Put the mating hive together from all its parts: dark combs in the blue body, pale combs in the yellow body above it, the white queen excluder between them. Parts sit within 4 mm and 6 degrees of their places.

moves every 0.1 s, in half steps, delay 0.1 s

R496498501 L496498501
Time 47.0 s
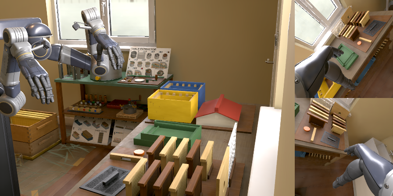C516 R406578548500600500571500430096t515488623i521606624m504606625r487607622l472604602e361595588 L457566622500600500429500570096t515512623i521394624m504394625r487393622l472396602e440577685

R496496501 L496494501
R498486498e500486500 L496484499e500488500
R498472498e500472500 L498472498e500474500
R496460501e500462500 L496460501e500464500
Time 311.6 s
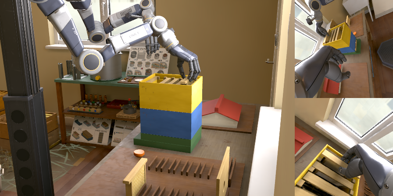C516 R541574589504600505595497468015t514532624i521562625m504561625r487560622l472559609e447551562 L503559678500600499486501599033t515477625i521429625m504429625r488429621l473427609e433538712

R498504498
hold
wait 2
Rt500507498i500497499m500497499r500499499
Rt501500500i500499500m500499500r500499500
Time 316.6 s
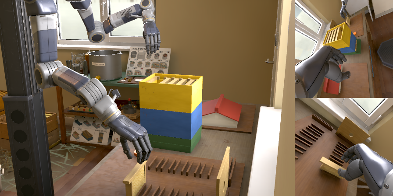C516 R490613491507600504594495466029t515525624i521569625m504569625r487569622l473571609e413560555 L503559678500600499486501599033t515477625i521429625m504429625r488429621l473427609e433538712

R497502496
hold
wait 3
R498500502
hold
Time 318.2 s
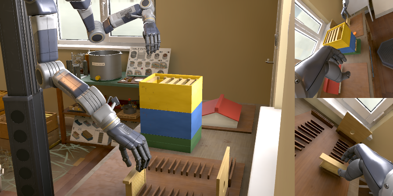C516 R490618491507600504594495466029t515525624i521569625m504569625r487569622l473571609e414560555 L503559678500600499486501599033t515477625i521429625m504429625r488429621l473427609e433538712

R498514498
R498510500
R498506500
hold
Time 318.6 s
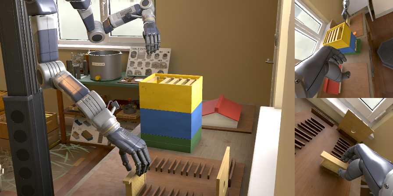C516 R490621491507600504594495466029t515525624i521569625m504569625r487569622l473571609e414560555 L503559678500600499486501599033t515477625i521429625m504429625r488429621l473427609e433538712

hold
hold
R500500498t500504500i500496500m500496500r500495500l500495500
R500502498
Ri500496500m500496500r500495500l500495500
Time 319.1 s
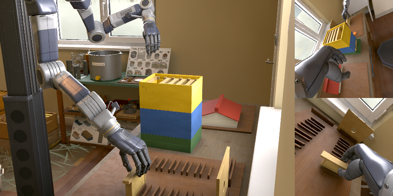C516 R490622491507600504594495466025t515527624i521567625m504567625r487567622l473569609e414560555 L502559678500600499486501599033t515477625i521429625m504429625r488429621l473427609e433538712

Rt500503500i500496500m500496500r500495500l500495500
Ri500496500m500496500r500495500l500495500
Rt500503500i500496500m500496500r500495500l500495500
Rt500498500i500495500m500495500r501500500l500495500
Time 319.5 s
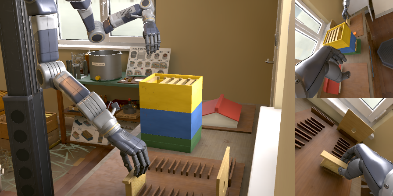C516 R490622491507600504594495466018t515529624i521562625m504562625r487561622l473562609e414560555 L502559678500600499486501599033t515477625i521429625m504429625r488429621l473427609e433538712

Ri501500500m500498500r500501500l500495500
Rt501506499i500499500m500500499r500498499l500498500
Rt501514497i500497499m500500499r500498499
Rt501517496i499494498m500498499
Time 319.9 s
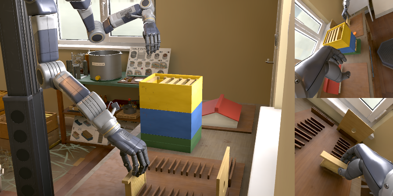C516 R490622491507600504594495466017t515530624i521561626m504561625r487561622l473558609e414560555 L503559678500600499486501599033t515477625i521429625m504429625r488429621l473427609e433538712

Rt501514496i499493497r500498499
Ri499491497m500495498l500499500
hold
R498496498
R498482498
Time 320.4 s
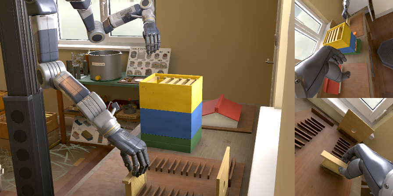C516 R490622491507600504594495466016t515531624i520561625m504561625r487561621l473558609e414560555 L503559678500600499486501599033t515477625i521429625m504429625r488429621l473427609e433538712

R498464498
R500444500
R500430500
R498424500
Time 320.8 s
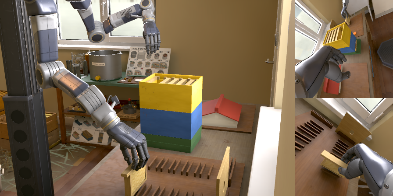C516 R490615490507600504594495466016t515531624i520561625m504561625r487560621l473557609e414560555 L503559678500600499486501599033t515477625i521429625m504429625r488429621l473427609e433538712

R496424503
R499422504
R501422506
R503424516
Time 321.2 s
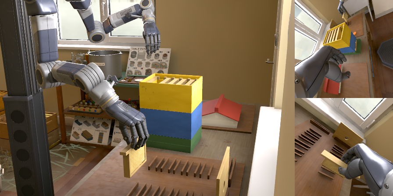C516 R490596491507600504594495466016t515531624i520561625m504561625r487560621l473557609e414560555 L502559678500600499486501599033t515477625i521429625m504429625r488429621l473427609e433538712

R503426528t500514496m500496499
R503432538502502498500
R504436544
R504442550
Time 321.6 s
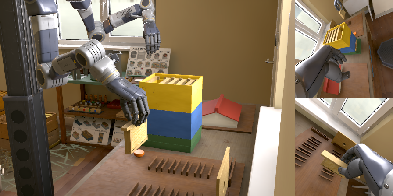C516 R491582497508600504593494465015t515531624i520561625m504561625r487560621l473557609e414560555 L503559678500600499486501599033t515477625i521429625m504429625r488429621l473427609e433538712

R504444552
R507450556
R510454559
R508456562500500500500t499514496i500492497
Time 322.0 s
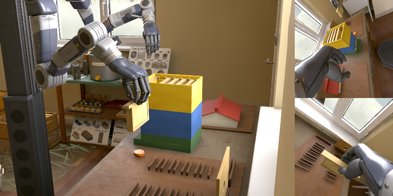C516 R493569509508600504593494465015t515531624i520561625m504561625r487560621l473557609e413560555 L502559678500600499486501599033t515477625i521429625m504429625r488429621l473427609e433538712

R508458562500502498500
R508460564
R511462565
R511462565
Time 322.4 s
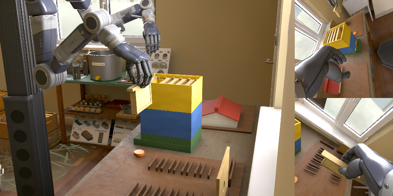C516 R495560523509600503593493464015t515530624i520561625m504561625r487560621l473557609e413560555 L503559678500600499486501599033t515477625i521429625m504429625r488429621l473427609e433538712

R509466568502500500500
R507472570
R508474572
R510478573500500498500
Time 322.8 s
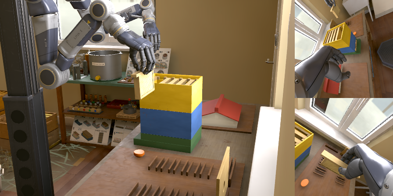C516 R498552540509599504593493463015t515530624i521561625m504561625r487560621l473557609e418560554 L503559678500600499486501599033t515477625i521429625m504429625r488429621l473427609e433538712

R511484575
R508488574
R506492572
R504494575502500500500
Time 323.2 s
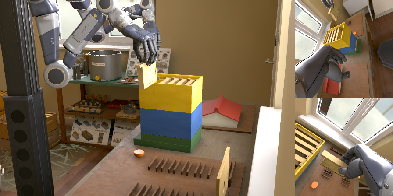C516 R501549557510599503593492463015t515531624i521561625m504561625r487560621l473557609e422559555 L503559678500600499486501599033t515477625i521429625m504429625r488429621l473427609e433538712

R500498575
R500496573
R502494573
R506496574
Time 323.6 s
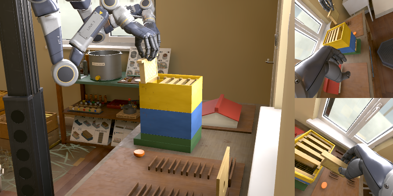C516 R502548574510599504593492463015t515531624i521561625m504561625r487560621l473557609e428558557 L503559678500600499486501599033t515477625i521429625m504429625r488429621l473427609e433538712

R510498573
R516500572
R520502570
R520508559
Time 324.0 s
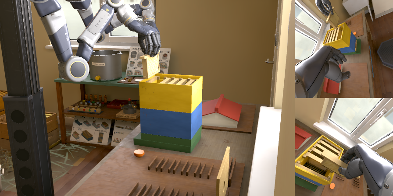C516 R505548590510599504593492463015t515531624i521561625m504561625r487560621l473557609e436555562 L503559678500600499486501599033t515477625i521429625m504429625r488429621l473427609e433538712

R516514550
R511514535t499514496r500499500
R506510521
R500504510
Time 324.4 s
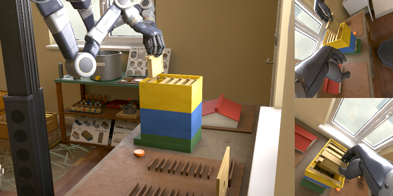C516 R509551601510599504593492463015t514531624i521561625m504561625r487561621l473557609e439554565 L503559678500600499486501599033t515477625i521429625m504429625r488429621l473427609e433538712

R498500502
hold
hold
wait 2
R497498494
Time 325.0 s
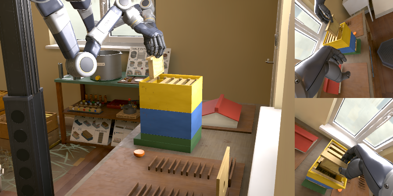C516 R510552602510599504593492463015t514531624i521561625m504561625r487561622l473557609e439554565 L503559678500600499486501599033t515477625i521429625m504429625r488429621l473427609e433538712

hold
hold
hold
R496506499498500502500
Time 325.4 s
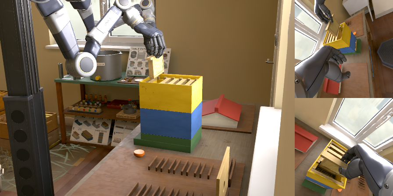C516 R510552601510599504593492463015t514531624i521561625m504561625r487561622l473557609e439554565 L503559678500600499486501599033t515477625i521429625m504429625r488429621l473427609e433538712

R494516501497500507500
R494526501498500509500
R498530498499502506500
R498534498499502504500
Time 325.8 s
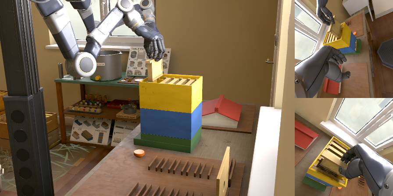C516 R509557602505600502593496463015t514531624i521561625m504561625r487561622l473557609e438554565 L503559678500600499486501599033t515477625i521429625m504429625r488429621l473427609e433538712

R498534498
R498532498
R495532497
R495534497t500514496i500493498
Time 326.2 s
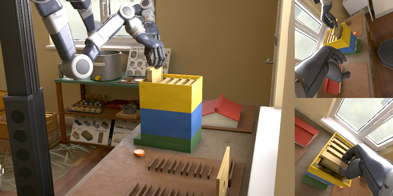C516 R509565602504600502593497462015t514531624i521561625m504561625r487561622l473557609e434556564 L503559678500600499486501599033t515477625i521429625m504429625r488429621l473427609e433538712

R497534496
R497528496
R498522498
R498518498
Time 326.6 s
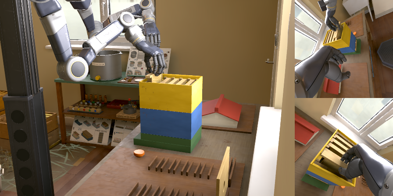C516 R509571602504600502593497462015t514531624i521561625m504561625r487561622l473557609e431557562 L503559678500600499486501599033t515477625i521429625m504429625r488429621l473427609e433538712

R498512498
R498506498
hold
hold
